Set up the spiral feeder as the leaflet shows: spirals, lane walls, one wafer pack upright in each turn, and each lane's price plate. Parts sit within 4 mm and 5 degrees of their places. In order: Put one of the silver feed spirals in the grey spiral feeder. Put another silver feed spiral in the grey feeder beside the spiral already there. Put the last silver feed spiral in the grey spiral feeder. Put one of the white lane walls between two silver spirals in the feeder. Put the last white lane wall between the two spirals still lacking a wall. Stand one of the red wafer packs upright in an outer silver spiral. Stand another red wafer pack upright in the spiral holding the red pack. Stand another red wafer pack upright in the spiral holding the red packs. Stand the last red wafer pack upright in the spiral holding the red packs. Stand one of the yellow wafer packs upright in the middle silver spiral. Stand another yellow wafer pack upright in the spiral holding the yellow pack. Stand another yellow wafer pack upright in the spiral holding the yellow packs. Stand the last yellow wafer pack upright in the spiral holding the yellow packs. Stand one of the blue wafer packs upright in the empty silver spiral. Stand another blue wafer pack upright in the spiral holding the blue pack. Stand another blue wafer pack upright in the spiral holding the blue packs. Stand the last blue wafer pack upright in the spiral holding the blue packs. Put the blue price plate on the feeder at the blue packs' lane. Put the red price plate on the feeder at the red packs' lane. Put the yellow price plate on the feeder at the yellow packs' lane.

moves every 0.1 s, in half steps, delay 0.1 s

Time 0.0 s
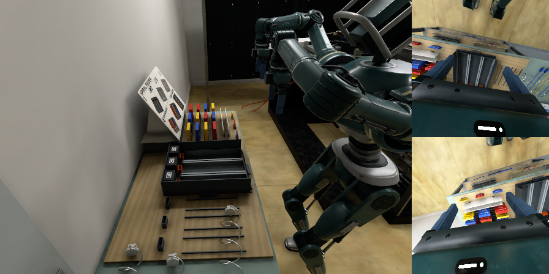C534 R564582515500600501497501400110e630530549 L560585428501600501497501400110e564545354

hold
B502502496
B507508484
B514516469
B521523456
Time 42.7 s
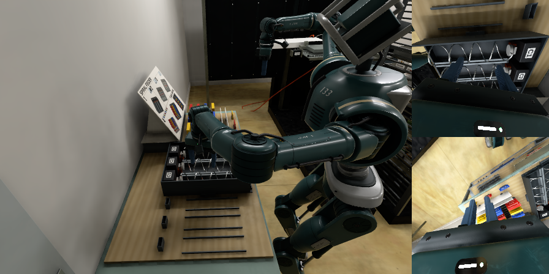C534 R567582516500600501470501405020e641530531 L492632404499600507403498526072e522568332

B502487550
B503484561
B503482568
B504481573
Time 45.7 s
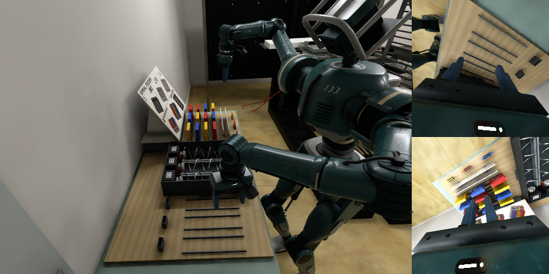C534 R521588515495600502465500406020e589539552 L511633358496600506404498474072e574568311

R513538554496554500500e528544522
R514544548496554500500e526546522
R512546542497552499500e522546519
R511550533496550498500e513550518
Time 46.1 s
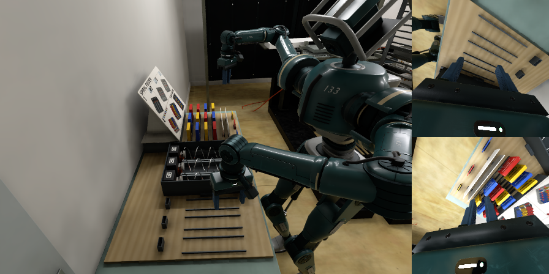C534 R523596526494600500431496428020e595549556 L511632358496600506404498474072e574568311

R509552525496548498500e510550515
R506552517498544497500e506544513
R505552511498542497500e499544510
R503548505498538497500e496546509
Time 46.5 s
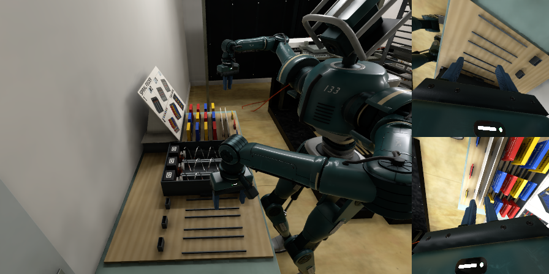C534 R525608531496600499410496456020e596559559 L511632358496600506404498474072e574568311

R500546500498534497500e493540507
R498542497500530496500e487538506
R497536495501528497500e489534505
R497530495502524499500e489526502
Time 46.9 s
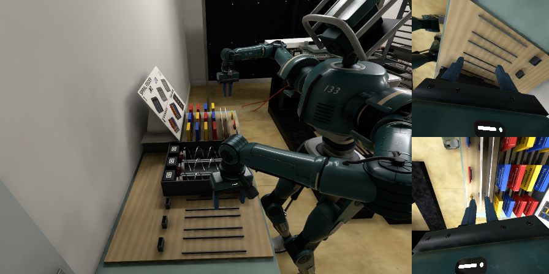C534 R525617531499600498402498480020e594568560 L511632358496600506404498474072e574568311

R498526494502520499500e488520500
R497522492502516499500e488518500
R496516493502514499500e488514500
R497514495502510499500e491512501
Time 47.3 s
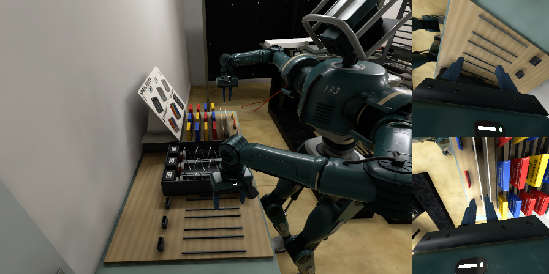C534 R524623530500600499400499495020e592571561 L511633358496600506404498474072e574568311

R499508498502506499500
R499504498
hold
hold
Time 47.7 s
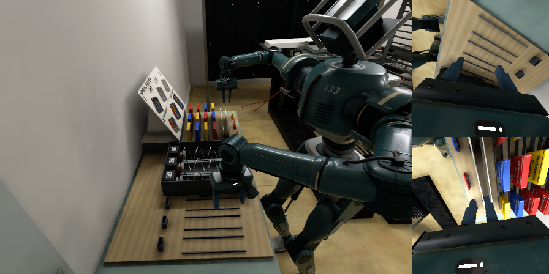C534 R524624529500600500400500499020e591572561 L511632358496600506404498474072e574568311

hold
R499506498498502497500
R498518497498504494500
R498540497500504493500
R499556498
